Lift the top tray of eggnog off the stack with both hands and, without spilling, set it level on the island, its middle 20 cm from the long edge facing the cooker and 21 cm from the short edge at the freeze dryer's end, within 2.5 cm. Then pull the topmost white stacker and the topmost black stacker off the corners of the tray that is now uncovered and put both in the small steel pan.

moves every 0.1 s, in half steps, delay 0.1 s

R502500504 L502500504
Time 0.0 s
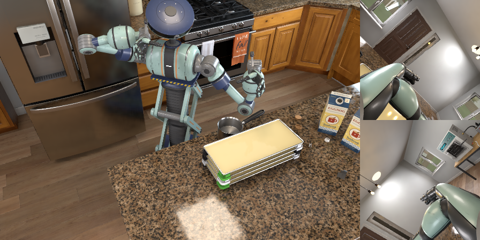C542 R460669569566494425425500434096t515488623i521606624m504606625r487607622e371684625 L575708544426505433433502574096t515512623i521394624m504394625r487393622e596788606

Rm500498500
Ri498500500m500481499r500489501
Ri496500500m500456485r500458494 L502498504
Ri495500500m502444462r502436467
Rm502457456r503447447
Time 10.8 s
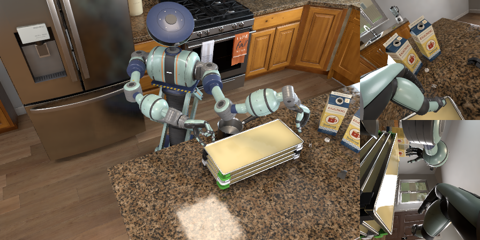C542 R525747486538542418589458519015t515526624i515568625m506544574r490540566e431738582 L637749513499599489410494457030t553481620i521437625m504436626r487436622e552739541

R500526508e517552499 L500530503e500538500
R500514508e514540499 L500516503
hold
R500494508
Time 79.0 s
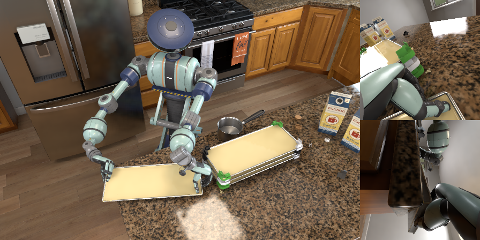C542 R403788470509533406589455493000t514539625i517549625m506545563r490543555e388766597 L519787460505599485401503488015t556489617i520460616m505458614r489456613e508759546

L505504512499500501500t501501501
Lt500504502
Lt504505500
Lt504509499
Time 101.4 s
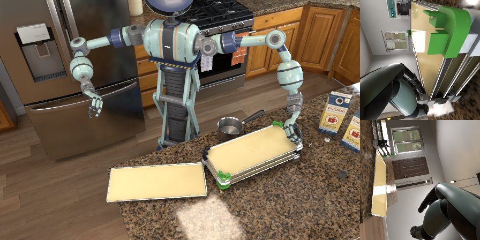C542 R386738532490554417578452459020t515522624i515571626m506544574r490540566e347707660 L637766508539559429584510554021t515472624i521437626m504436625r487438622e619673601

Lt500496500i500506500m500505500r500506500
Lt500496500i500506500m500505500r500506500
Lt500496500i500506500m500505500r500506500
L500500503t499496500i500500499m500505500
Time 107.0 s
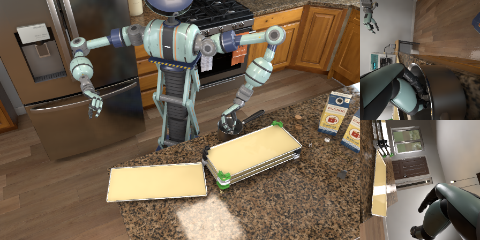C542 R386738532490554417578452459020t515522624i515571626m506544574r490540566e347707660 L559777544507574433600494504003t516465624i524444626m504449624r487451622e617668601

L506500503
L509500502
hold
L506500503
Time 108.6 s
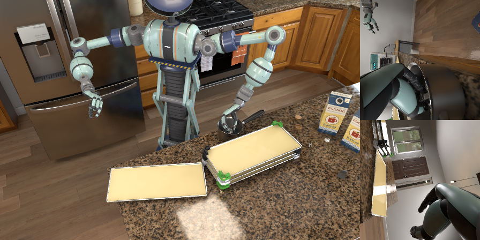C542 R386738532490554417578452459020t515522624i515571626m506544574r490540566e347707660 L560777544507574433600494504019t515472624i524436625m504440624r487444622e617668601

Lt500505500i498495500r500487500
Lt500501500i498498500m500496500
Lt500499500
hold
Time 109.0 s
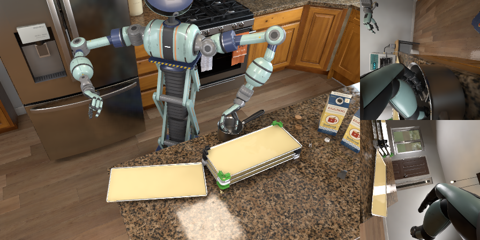C542 R386738532490554417578452459020t515522624i515571626m506544574r490540566e347707660 L560777544507574433600494504034t515478624i521429625m504430625r487429622e617668601

hold
hold
L504488504t500502500i500498500m500498500r500498500
L504476504
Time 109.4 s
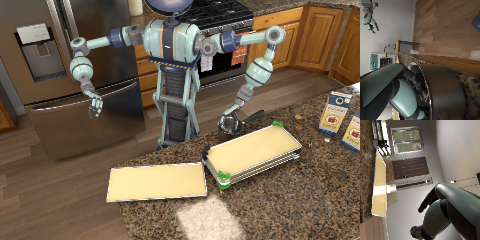C542 R386738532490555417578452459020t515522624i515571626m506544574r490540566e347707660 L560777544507574433600494504034t515478624i521429625m504429625r487429622e617667601

L506460505m500498500r500498500
L506446505
L504430504e495462536
L501422501500502503500e495464544
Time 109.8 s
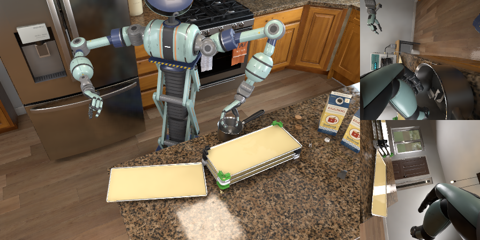C542 R386738532490555417578452459020t515522624i515571626m506544574r490540566e347707660 L560768544507574433600494504037t515479624i521427625m504427625r487427622e615658608

L494436489500508506500e491476516
L487454475499512507500e483480474
L483466466500514508500
L469478451501522514500
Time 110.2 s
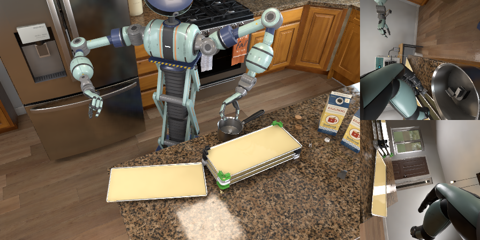C542 R386738532490554417578452459020t515522624i515571626m506544574r490540566e347707660 L556754539498574433600499496037t515479624i521427625m504427625r487427622e610649608

L457490437501528517500
L450494430501532520500
L447492425501536523500
L447492425501536523500e464550387
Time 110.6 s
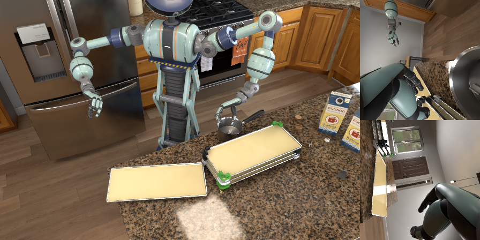C542 R386738532490555417578452459020t515522624i515571626m506544574r490540566e347707661 L545752523472572437595513472037t515479624i521427625m504427625r487427622e604652589

L449494428501534520500e462556396
L451498432501530520500e461564403
L456506439501526517500
L460514448499522513500
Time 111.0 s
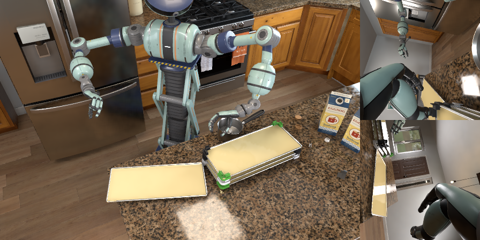C542 R386738532490555417578452459020t515522624i515571626m506544574r490540566e347707661 L534752509450568447585526454037t515479624i521427625m504427625r487427622e597663571

L468522461499516510500
L477522471499510507500
L484516482499504504500
L490510493500502503500
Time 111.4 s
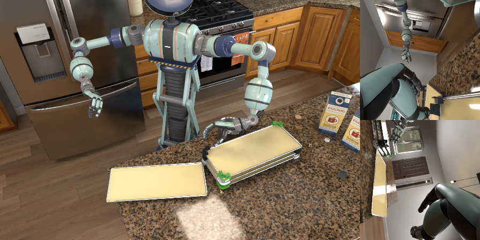C542 R386738532490555417578452459020t515522624i515571626m506544574r490540566e347707661 L527758500440565453577531445037t515479624i521427625m504427625r487427622e591672561

L497502500
hold
hold
hold
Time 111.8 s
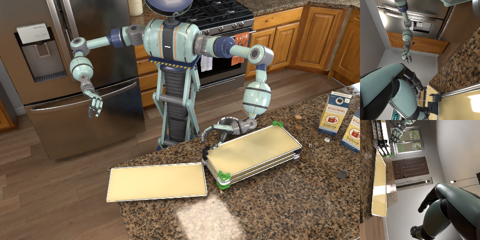C542 R386738532490554417578452459020t515522624i515571626m506544574r490540566e347707661 L527758499439564453577532444037t515479624i521427625m504427625r487427622e591673560

hold
hold
L503494503
hold
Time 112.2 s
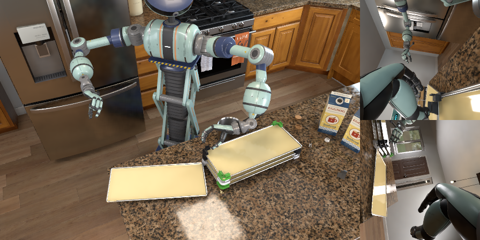C542 R386738532490555417578452459020t515522624i515571626m506544574r490540566e347707661 L527758499439564453577532444037t515479624i521427625m504427625r487427622e591673560

hold
hold
L502502504499500499500
L500508506497500497500
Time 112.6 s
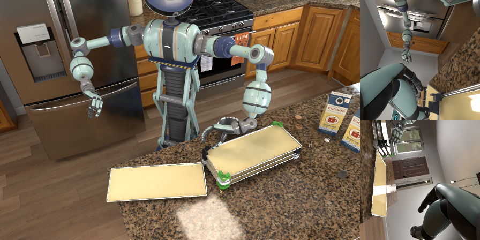C542 R386738532490554417578452459020t515522624i515571626m506544574r490540566e347707661 L527758499439564453577532444037t515479624i521427625m504427625r487427622e591673560

L500516506
L500520506
L502520504
L502518504
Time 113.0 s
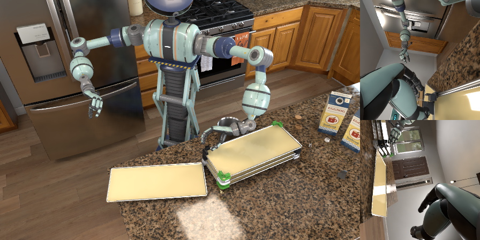C542 R386738532490555417578452459020t515522624i515571626m506544574r490540566e347707661 L526763499440564453577531444037t515479624i521427625m504427625r487427622e590675559

L502512504
L502506504
hold
hold
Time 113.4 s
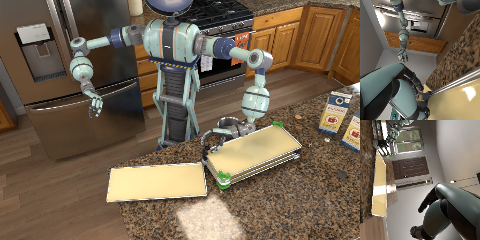C542 R386738532490554417578452459020t515522624i515571626m506544574r490540566e347707661 L526765500440564453577531444037t515479624i521427625m504427625r487427622e590677558

L503496503
hold
Lt500498500i500502500m500501500r500502500
Lt500495500i500505500m500505500r500506500
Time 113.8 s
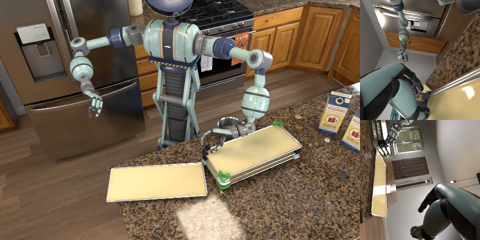C542 R386738532490554417578452459020t515522624i515571626m506544574r490540566e347707661 L526765499440564453577531444037t515479624i521427625m504427625r487427622e590677558

Li500505500
Lt500496500i500505500m500505500r500506500
Lt500496500i500505500m500505500r500506500
Li500505500m500505500r500506500
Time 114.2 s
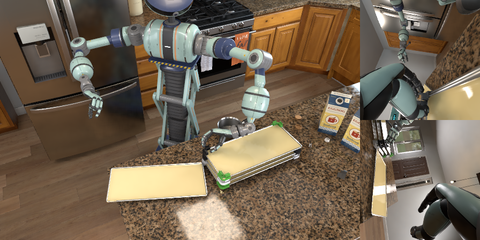C542 R386738532490554417578452459020t515522624i515571626m506544574r490540566e347707661 L526765499440564453577531444025t515474624i521434626m504433625r487434622e590677558

Lt500496500i500505500m500505500r500506500
Lt500496500i500506500m500505500r500506500
Lt500496500i500501500m500499500r500506500
Lt499496500m500499500r500506500
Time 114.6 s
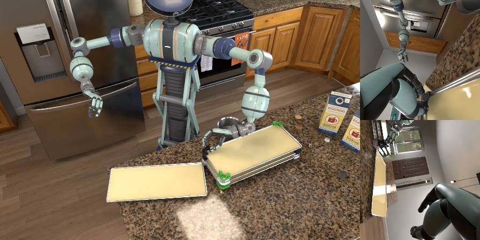C542 R386738532490554417578452459020t515522624i515571626m506544574r490540566e347707661 L526765500440564453577531444017t516469624i521438626m504437626r487442622e590677558

Lt499496500i500499499r500506500
Lt500496500r500506499
Lt500496500
Lt500496500
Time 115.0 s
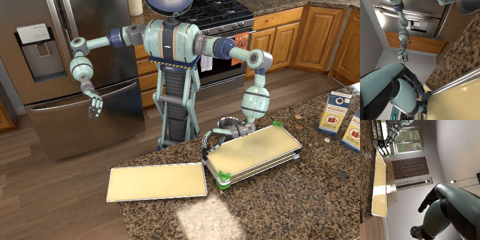C542 R386738532490555417578452459020t515522624i515571626m506544574r490540566e347707661 L526765499440564453577531444015t515465624i521436625m504436626r487448622e590677558

Lt500496500
Lt500499500m500501500r500498500
Lt501493498i499504499m500503499r500492500
Lt501488495i499508498m500505498
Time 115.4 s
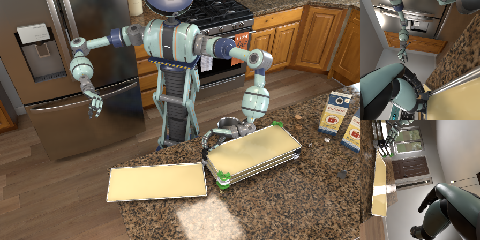C542 R386738532490554417578452459020t515522624i515571626m506544574r490540566e347707661 L526765499440564453577531444013t515463625i521436625m504436626r487449621e590677558

Lt502486495i499509498
Lt502486495i500510497m500505498
Lt503488496r500500501
Lm501502500
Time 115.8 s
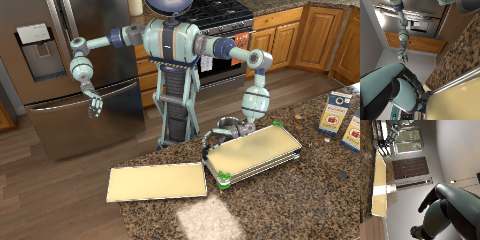C542 R386738532490555417578452459020t515522624i515571626m506544574r490540566e347707661 L526765499440564453577531444007t514460623i521436625m504440624r487442621e589677558

Li499511497r500501500
hold
L502494504
L502488504
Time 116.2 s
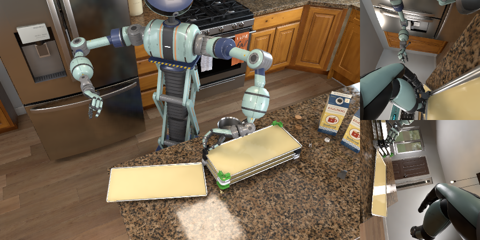C542 R386738532490554417578452459020t515522624i515571626m506544574r490540566e347707661 L526765499440564453577531444006t514460623i522436626m504441624r487442621e590677558

L504484504
L504482504
L504478504i499512496
L504474504
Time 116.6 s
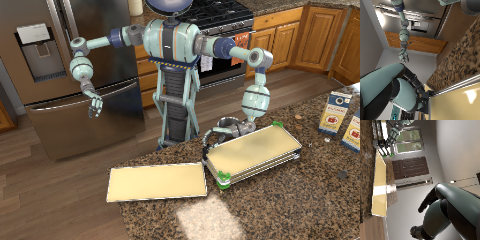C542 R386738532490554417578452459020t515522624i515571626m506544574r490540566e347707661 L526762499440564453577531444006t515459623i522436626m504441624r487443621e590675560

L502472504
L502472504
L502472504
L502472504i498513496r500501500
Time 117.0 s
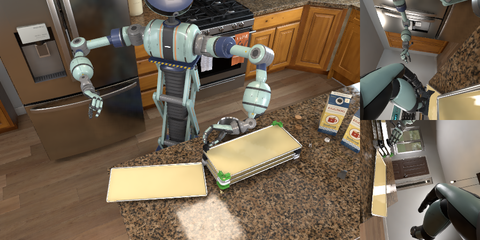C542 R386738532490554417578452459020t515522624i515571626m506544574r490540566e347707661 L526756500440564453577531444006t515459623i522436626m504441624r487443621e592671562

L504478504e477494484
L504484504
hold
hold
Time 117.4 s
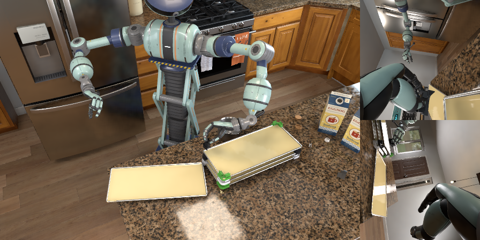C542 R386738532490555417578452459020t515522624i515571626m506544574r490540566e347707661 L526753500440564453577531444006t515459623i521436626m504441624r487443621e591669562

hold
hold
L509496517503496500500
L516496530508494500500
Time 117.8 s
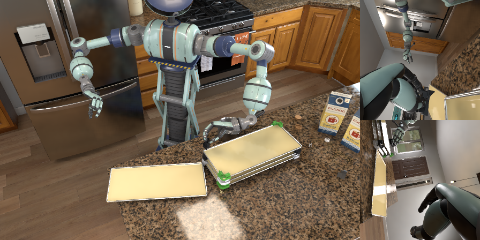C542 R386738532490555417578452459020t515522624i515571626m506544574r490540566e347707661 L526753500440564453577531444006t515459623i521436626m504441624r487443621e592669563

L528494547513492498500
L536492562518490498500e508480515
L542492573522488496500m500499500e508472521
L547494580525486496500t503487496i499515495e505466524
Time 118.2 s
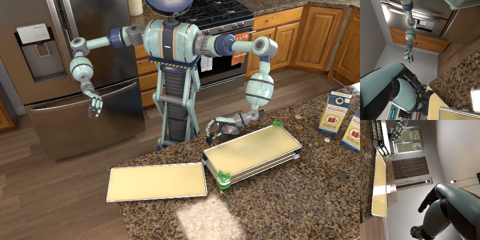C542 R386738532490554417578452459020t515522624i515571626m506544574r490540566e347707661 L532753511444570457581536454006t515459623i521436626m504441624r487443621e598663571

L547496583527486494500t503485494i499516494m500500501e501466523
L547496583527486494500t503483493i499517493m500501500e494464519
L547496583527486494500i499517494e488466513
L545498584528486496500e485466511
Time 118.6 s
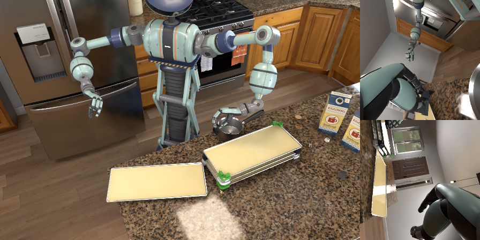C542 R386738532490554417578452459020t515522624i515571626m506544574r490540566e347707660 L542753528451580465587540471005t515458623i521436625m504441624r487443621e599653580

L545500581528486496500e483472504
L544504577525488496500e484480499
L534518563520492496500e492502490
L524536546515494498500e503524481
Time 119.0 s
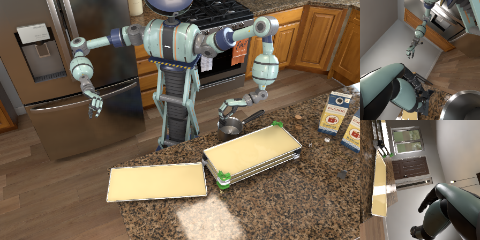C542 R386738532490554417578452459020t515522624i515571626m506544574r490540566e347707660 L552754546457587477590542489004t515458623i521436626m504442624r487443621e597647583

L514548526508496500500t503488495i499517494m500499500e514544475
L511554512504498498500t503491497i499515495m500498501
L506552505
L502546504
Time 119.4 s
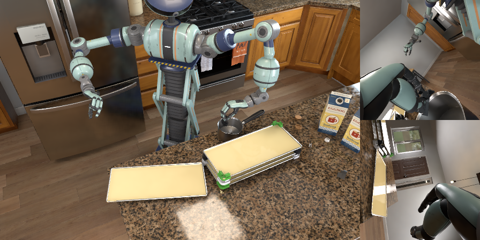C542 R386738532490555417578452459020t515522624i515571626m506544574r490540566e347707661 L554765550458589480591542493005t515459623i521436626m504441624r487443621e602656581

L502538504
L499528504
L502520504
L502512504
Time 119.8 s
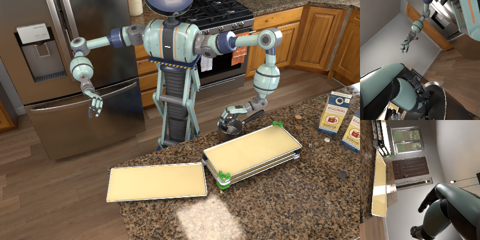C542 R386738532490554417578452459020t515522624i515571626m506544574r490540566e347707661 L554773550458589480591542493006t515459624i521436626m504441625r487443621e605663580

L500504503
hold
hold
hold
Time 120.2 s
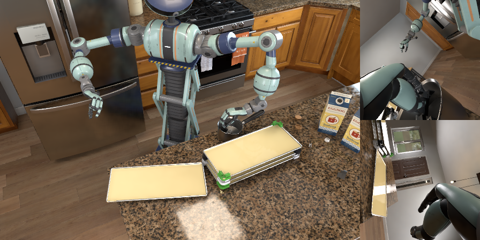C542 R386738532490555417578452459020t515522624i515571626m506544574r490540566e347707661 L554774549458589480591541493006t515459624i521436626m504441625r487443621e605664580

hold
hold
L500500506
hold
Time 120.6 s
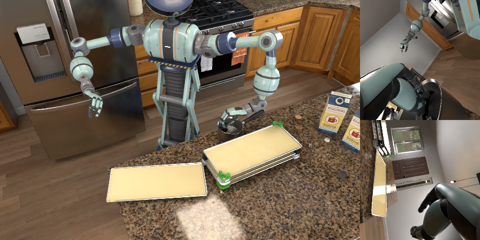C542 R386738532490554417578452459020t515522624i515571626m506544574r490540566e347707661 L554774549458589480591541493006t515459624i521436626m504441625r487443621e605664580

L500498506
hold
hold
Lt501492498i500510497
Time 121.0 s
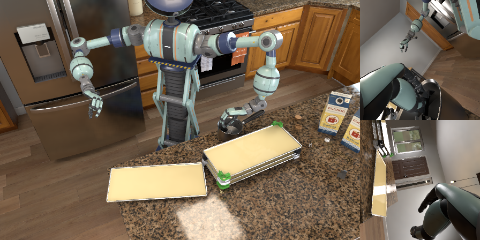C542 R386738532490554417578452459020t515522624i515571626m506544574r490540566e347707660 L554774550458589480591541493006t515459624i521436626m504441625r487443621e605664580

Lt500497499i500504499
Lt500501500i500499500m500499500
Lr500499500
Lt501501500i499499500m500498500r500498500
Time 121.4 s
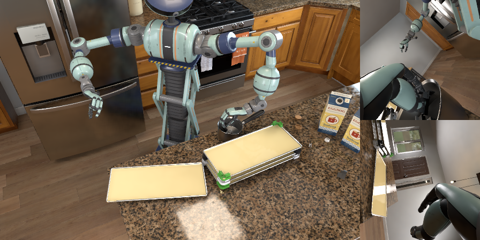C542 R386738532490555417578452459020t515522624i515571626m506544574r490540566e347707661 L554774550458589480591541493008t515461624i522435626m504440625r487443621e605664580

Lt501501500
Lt501503500i500498500m500496501r500496500
Lt500509500i500494499m500491500r500491500
Lt500513500i500491499m500487500r500489500
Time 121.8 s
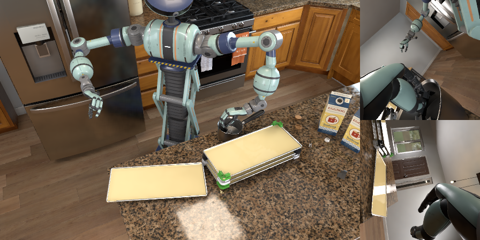C542 R386738532490554417578452459020t515522624i515571626m506544574r490540566e347707661 L554774550458589480591541493015t515464624i521432626m504437625r487439621e605664580

Li500491499m500488500
hold
Lt500503500i500499500m500501500
Lm500505500
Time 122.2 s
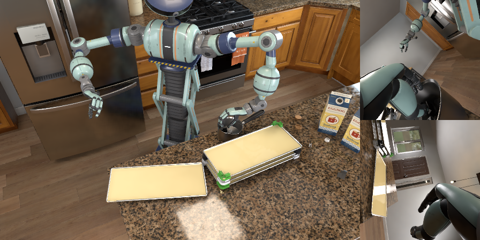C542 R386738532490554417578452459020t515522624i515571626m506544574r490540566e347707661 L554774550458589480591541493034t515474624i521425625m504425625r487430621e605664580

Li500501501
hold
hold
hold
